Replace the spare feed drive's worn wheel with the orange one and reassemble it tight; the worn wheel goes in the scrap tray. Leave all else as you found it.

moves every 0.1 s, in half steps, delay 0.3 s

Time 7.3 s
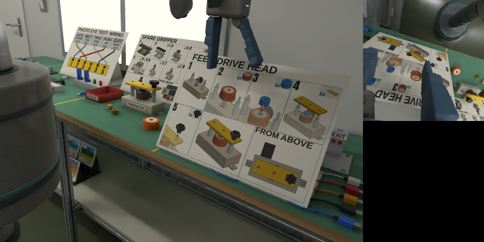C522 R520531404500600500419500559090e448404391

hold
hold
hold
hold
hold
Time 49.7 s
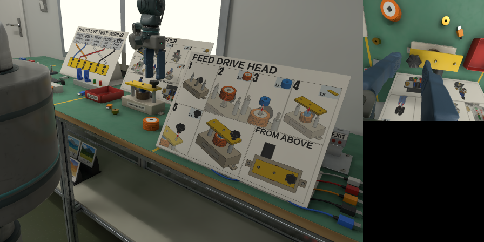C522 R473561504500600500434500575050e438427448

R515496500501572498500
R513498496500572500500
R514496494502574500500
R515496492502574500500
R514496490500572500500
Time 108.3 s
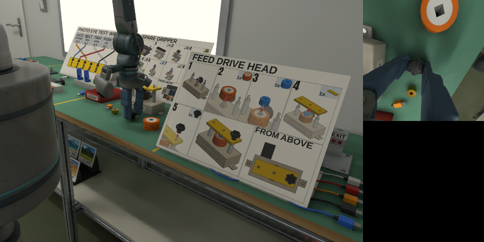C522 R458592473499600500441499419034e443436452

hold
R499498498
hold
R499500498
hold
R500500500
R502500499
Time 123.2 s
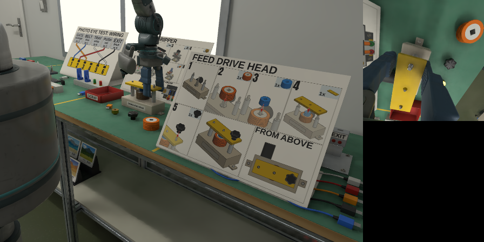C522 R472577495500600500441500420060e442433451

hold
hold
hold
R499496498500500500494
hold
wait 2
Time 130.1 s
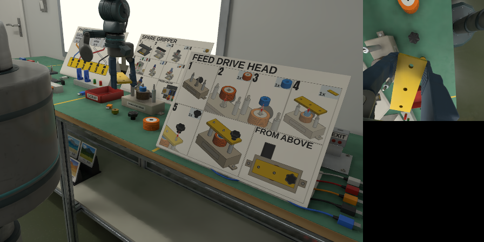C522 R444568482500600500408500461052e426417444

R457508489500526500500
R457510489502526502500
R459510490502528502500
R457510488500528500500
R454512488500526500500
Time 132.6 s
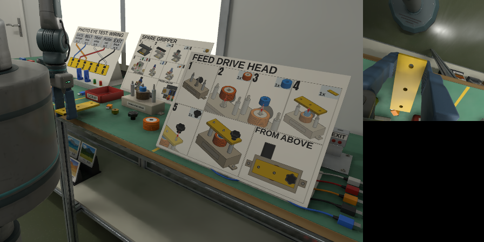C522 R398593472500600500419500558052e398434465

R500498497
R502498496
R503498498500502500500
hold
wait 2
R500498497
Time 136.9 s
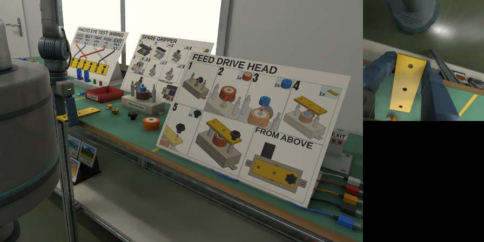C522 R398599472500600500419500559059e398440469

R499496498
R496496501
R495492504
R497486502
R500480500
R502476499
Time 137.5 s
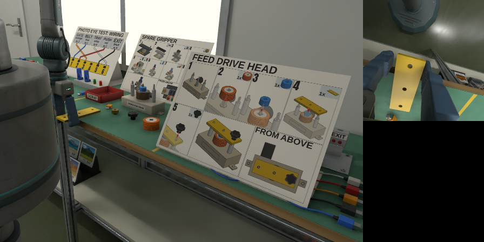C522 R398599472500600501419500559065e397440469

R502464499
R500456497
R499468496
hold
hold
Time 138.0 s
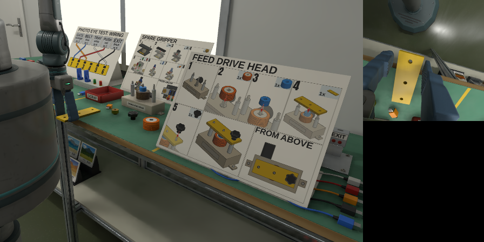C522 R398594473500600501419500559065e397434465

R502498499
hold
hold
R506484501500496500500
R514468505500492500496
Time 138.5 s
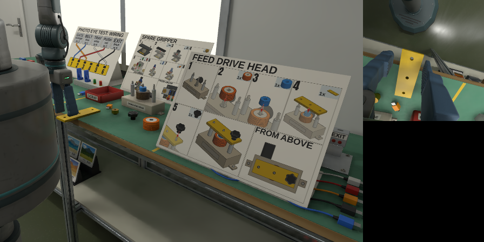C522 R397590473500600501419500559065e397431463

R523452505500486500500
R532442507500482500494
R537448510500478500500
R539460512500476500500
R541470514499472498500
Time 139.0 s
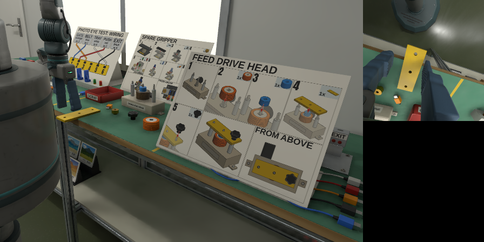C522 R400584474500600501416500554065e399426459

R543476515499470498497
R543480515500470500500
R540480514500470500500
R539480512500470500500
R537480512500468500496
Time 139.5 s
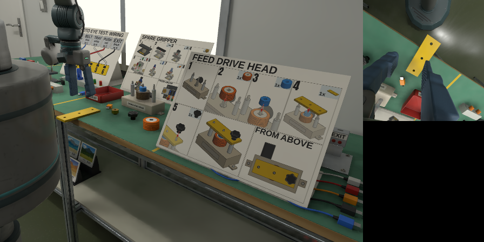C522 R411574478500600500405500532056e407418451

R540478512500468498500
R539478513500470498500
R540478513500470500500
R542480511500470500497
R543482514500470500500
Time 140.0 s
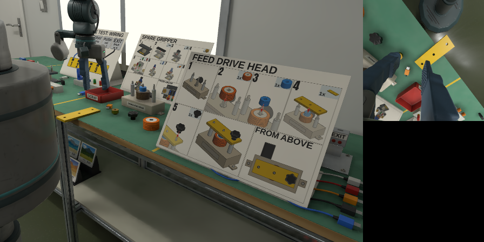C522 R422569482500600500400500503052e413416448

R542484516500470498500
R543490519500470498500
R544496520500470500500
R544498521500468500500
R541498521501468498496
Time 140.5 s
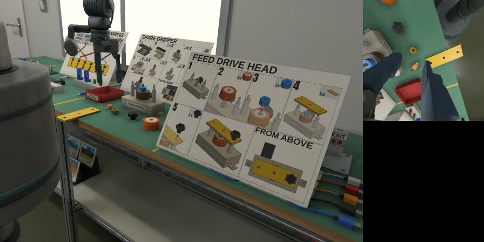C522 R432565486499600500403499477049e418415445

R541498521501470498500
R543498521500470500495
R546498521500470500500
R547498521501470498500
R545500520501470498500
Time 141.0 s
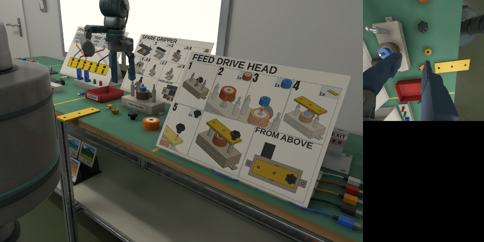C522 R443564492500600500414500449049e424419447

R544502523501470499500
R547512530500474500500
R546520531500480500497
R529528520502490499500
R509528506
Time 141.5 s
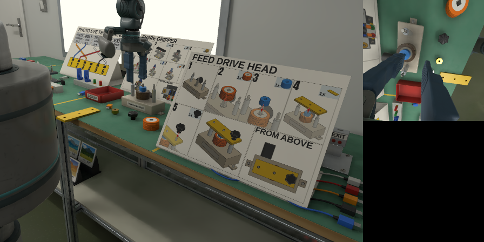C522 R457565499500600500434500425044e431424449

R497516500
hold
hold
R500498497500500500500
hold
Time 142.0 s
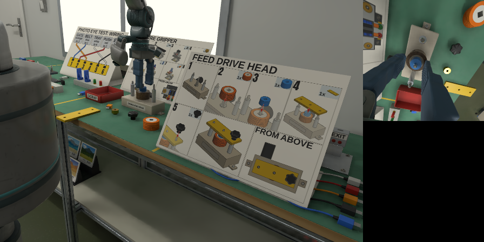C522 R463572504500600500441500419041e435431453

hold
R499496498
hold
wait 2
R500500497
R500504497
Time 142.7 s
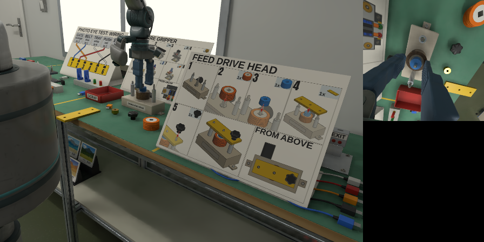C522 R463572504500600500441500419041e435431453

R500506497
R502508499
R500508497
R498510497
R498508497
R499506498499498498496
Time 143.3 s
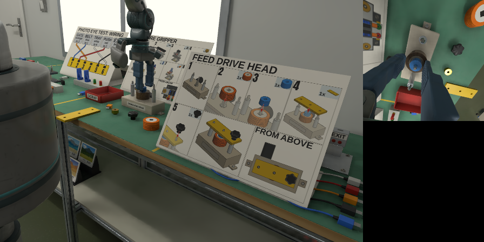C522 R463574504500600500441500419041e436432454

R501504502
R501502502500500500500
R499498496
R499498496
hold
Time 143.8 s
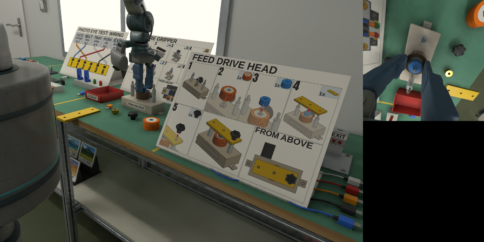C522 R463575504500600500442500419037e436434455

hold
hold
hold
R500498500
R501496502
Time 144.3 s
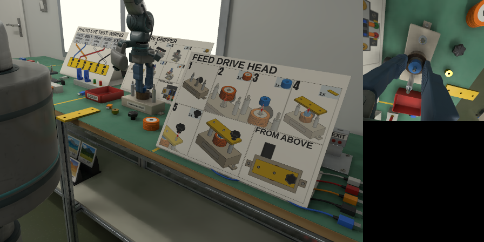C522 R463576504500600500441500419037e436434455

R501498502
R501498502
hold
hold
R499498498500500500494
hold
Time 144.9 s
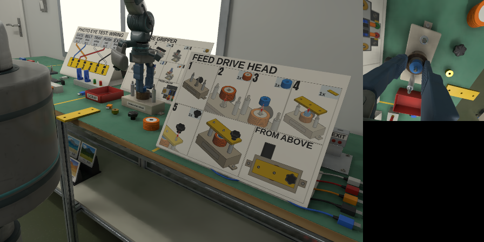C522 R464575505500600500441500419037e436434455

hold
hold
R499498498502500499495
hold
hold
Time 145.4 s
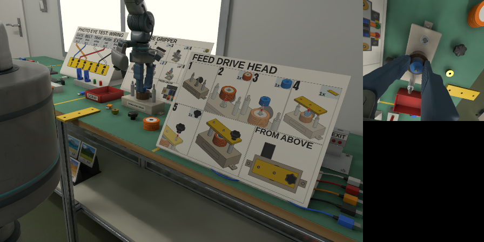C522 R464575505500600500441500419031e436434455

hold
R498498497500500500495
R498498497500500500496
R498498497500500500496
hold
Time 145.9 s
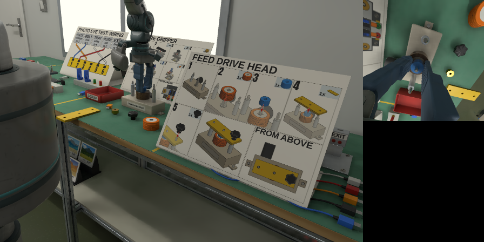C522 R464575505501600500441500419027e436434455

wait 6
R498496494
R498494494
R496494495
R496494495
R496492495
R496488495
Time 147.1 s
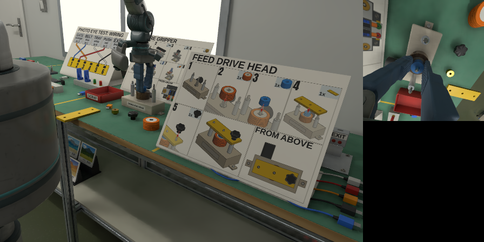C522 R464575505501600500441501419026e436434455

R496484495
R496484495
R496486495
R496488495
R496486495
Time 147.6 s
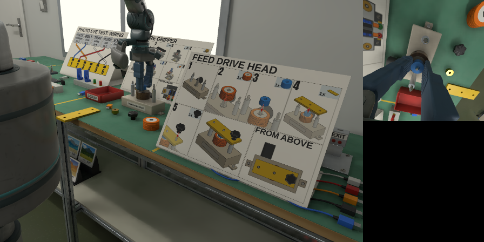C522 R464573505501600500441501419026e435433454

R496486495
R496484495
R496484495
R496486495
R496488495
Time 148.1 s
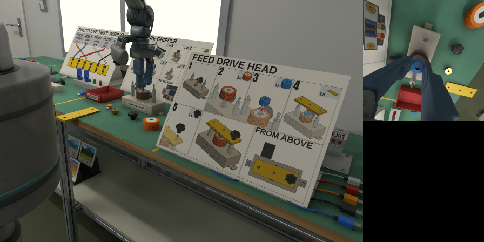C522 R464571505501600500441501419026e435431453

R496486495
R499486498
R500488500
R500488500
R500488500
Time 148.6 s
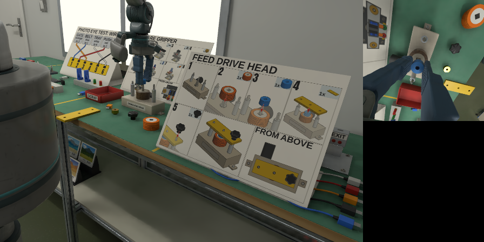C522 R463568505501600500441501419026e434429452

hold
hold
hold
R493494487
R486492473498500501500
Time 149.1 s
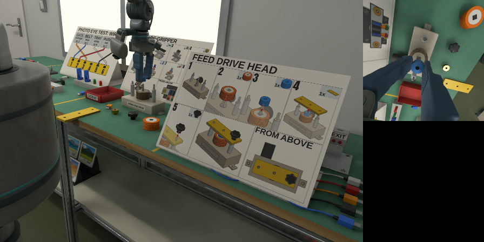C522 R463565505501600500441500419026e433428451

R477496458
R471502450
R469506443
R468506442
R468508442
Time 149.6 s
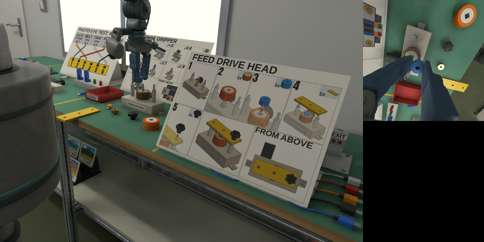C522 R460565499500600500441500419026e432425449

R468508442
R468508442
R469510443
R470518445
R471530447
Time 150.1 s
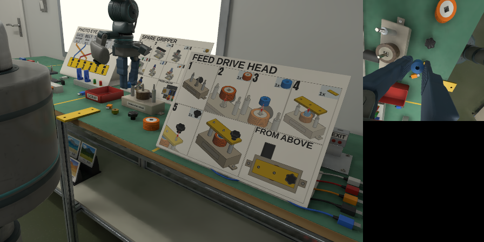C522 R452568485500600500441500419026e430420445

R472536448
R476536450
R476532450
R477534455
R485544469
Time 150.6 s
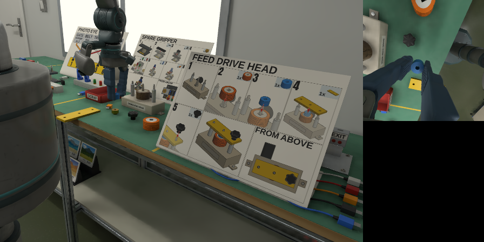C522 R444574471500600499441500419026e430419445

R494554485
R499548496
R498534497
R498516497
R499504498
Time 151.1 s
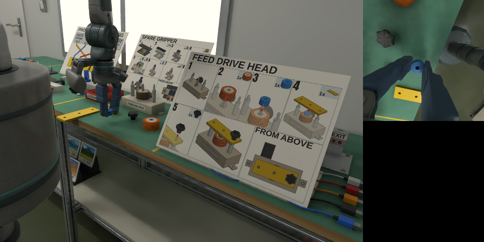C522 R440588462500600499441499419026e434428451

hold
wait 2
R499502498
R497506500
R497508500
R497506500
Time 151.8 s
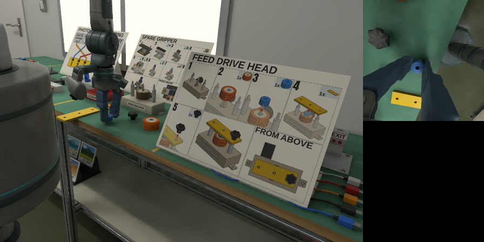C522 R440591462500600499441499419026e435432454

R499504498
hold
hold
R500500500
hold
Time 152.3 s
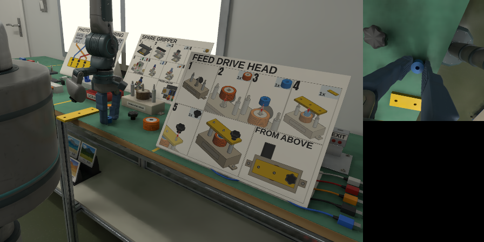C522 R439593462500600499441499419026e436434455

R499500498
hold
R500500497
hold
R499498498
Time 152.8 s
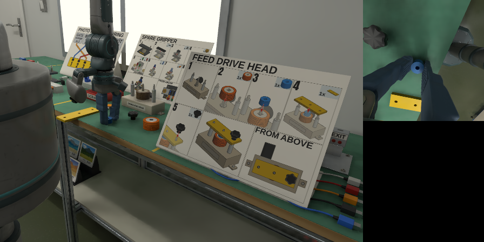C522 R439594463500600499441499419026e436435456

R499498498
hold
hold
hold
hold
R502498499500500500515
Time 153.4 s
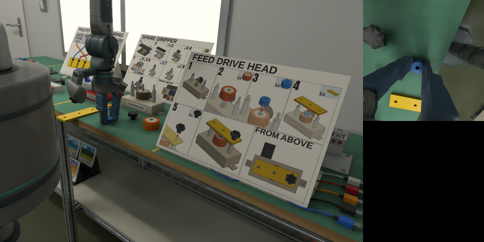C522 R439594462500600499441499419026e436435456

R502498499500500500503
R499498498500500500507
hold
R499496498
hold
R499498498500500500504
R499498498
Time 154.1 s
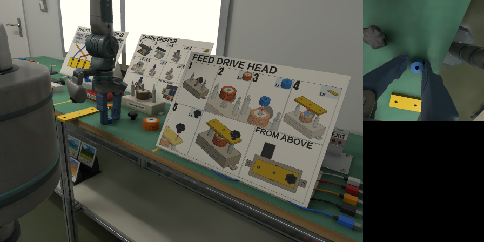C522 R439594462500600499441499419035e436435456

R499498498500500500503
R499496496
R497494492
R497486492
R498478497502500499503
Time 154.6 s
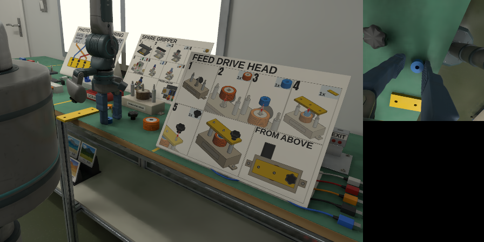C522 R439594463500600499441499419042e435435456

R499468498
R499464498
R500472500
hold
hold
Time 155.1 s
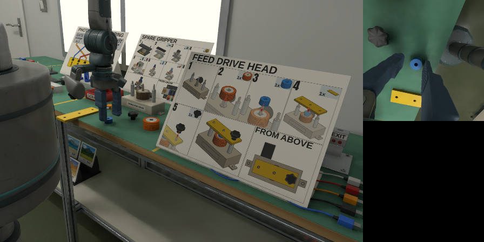C522 R439590462500600500441500419045e434430453

R499498498
hold
hold
R501486502500500500503
R506472508500500500509
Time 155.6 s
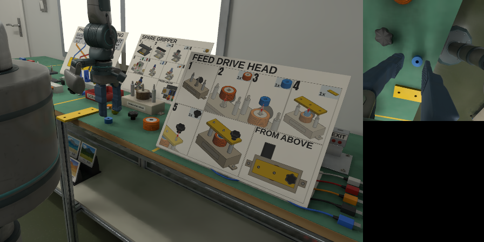C522 R439586462500600500441500419045e433427451

R512454513
R519442519500500500505
R522444531
R524456540500500500505
R528464549
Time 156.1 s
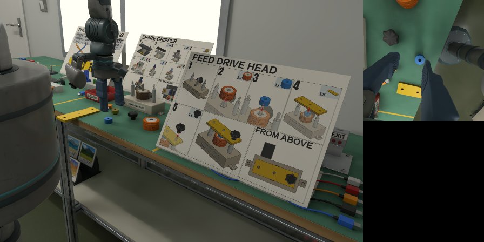C522 R440581464500600500441500419054e431423448

R529466553500500500504
R527468554
R526470556
R528482559
R529496560
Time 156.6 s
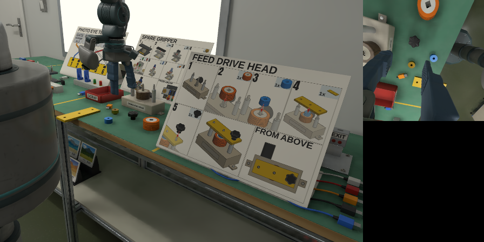C522 R447569475500600499441499419068e429417442

R532502561
R534502557502500499503
R531510549
R525520541
R515526524
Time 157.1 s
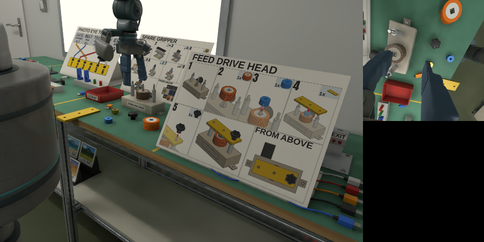C522 R455566492500600499441499419068e431421446

R505528506
R499518498
hold
hold
hold
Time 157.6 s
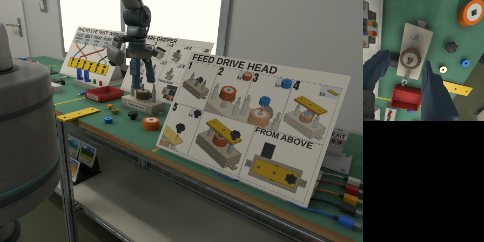C522 R461572501500600499441499419071e434430452

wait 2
R502500499
R502504499
R500508500
R500508500
R500508500
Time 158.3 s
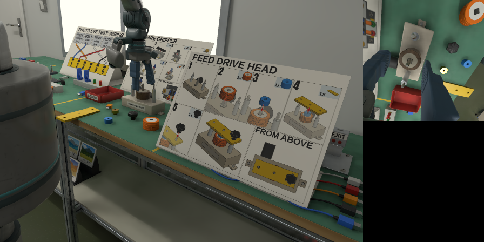C522 R461573501500600500441500419071e434430453

R500508500
R500510500
R500508500
R500508500501500502497
R499508498
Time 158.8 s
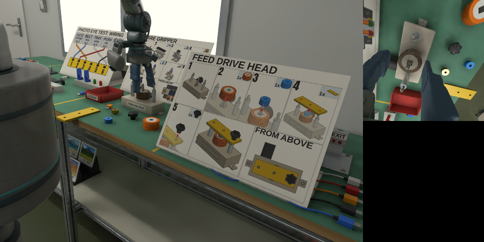C522 R461576501500600500441500419071e435432454

R500510497
R500510497
R502510499
R500508497
R500508497
